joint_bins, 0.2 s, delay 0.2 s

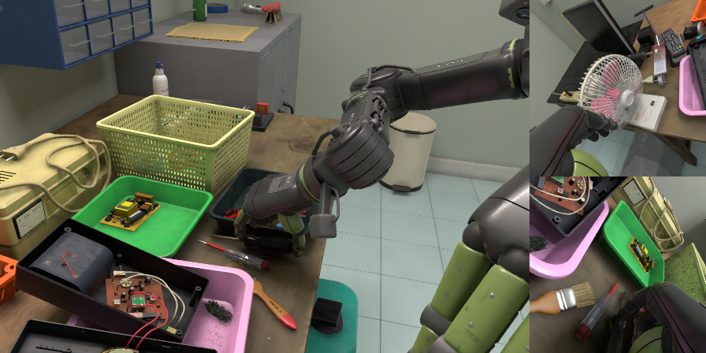R joints 30 63 -41 119 24 -107 79, 405 -423 25, -16 -23 -96, 66 -75 6, 50, tips 16 2 125, 15 90 126, 7 44 65, -10 41 58, -21 40 53. L joints 107 12 -89 92 -110 88 -99, 511 -38 243, 0 0 -100, -100 0 0, 96, tips 15 12 123, 21 -106 124, 4 -106 125, -13 -107 122, -28 -104 102. Torso joints 305. Camera 715 37 437, -48 -74 -47, -85 53 4

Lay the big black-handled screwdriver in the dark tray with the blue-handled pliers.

135 129 133 132 134 119 123 93 128 129 128 128 128 128 128 129 128 128 129 127 128 128 128 128 128 128 128 128 128 128 255 128 128 128 128 128 128 128 128 128 128 128 128 128 128 128 128
